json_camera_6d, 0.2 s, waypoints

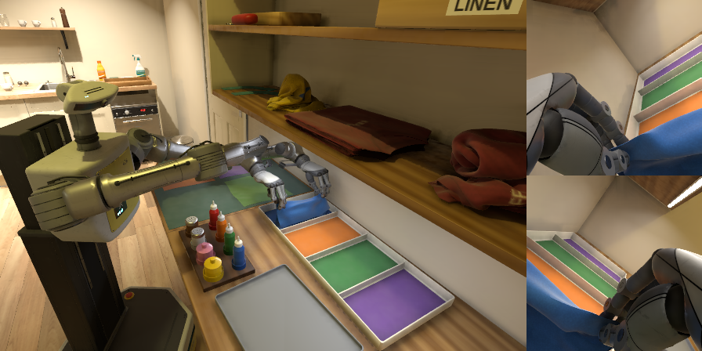R 64 114 1099, 26 96 7, 52 -8 -85, 0, tips 18 45 134, 25 59 135, 7 58 135, -11 47 60. L 240 76 1182, 31 95 7, -58 13 81, 0, tips 18 -44 133, 25 -59 135, 7 -58 135, -11 -46 60. Base. Camera 699, 2 -89 -46
{"right": {"position": [0.064, 0.114, 1.099], "rotation": [0.812, -0.255, 0.526, 0.525, -0.077, -0.848], "gripper": 0.000, "thumb": [0.018, 0.045, 0.134], "index": [0.025, 0.059, 0.135], "middle": [0.007, 0.058, 0.135], "ring": [-0.011, 0.047, 0.060]}, "left": {"position": [0.240, 0.076, 1.182], "rotation": [-0.756, 0.288, -0.588, -0.577, 0.131, 0.806], "gripper": 0.000, "thumb": [0.018, -0.044, 0.133], "index": [0.025, -0.059, 0.135], "middle": [0.007, -0.058, 0.135], "ring": [-0.011, -0.046, 0.060]}, "base": [0.000, 0.000, 0.000]}

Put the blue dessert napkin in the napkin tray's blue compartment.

{"right": {"position": [0.059, 0.121, 1.113], "rotation": [0.812, -0.253, 0.526, 0.541, -0.012, -0.841], "gripper": 0.000, "thumb": [0.019, 0.060, 0.127], "index": [0.023, 0.050, 0.132], "middle": [0.006, 0.050, 0.131], "ring": [-0.011, 0.046, 0.061]}, "left": {"position": [0.237, 0.085, 1.194], "rotation": [-0.744, 0.293, -0.600, -0.607, 0.077, 0.791], "gripper": 0.000, "thumb": [0.019, -0.057, 0.128], "index": [0.024, -0.053, 0.132], "middle": [0.006, -0.051, 0.131], "ring": [-0.011, -0.046, 0.061]}, "base": [0.000, 0.000, 0.000]}
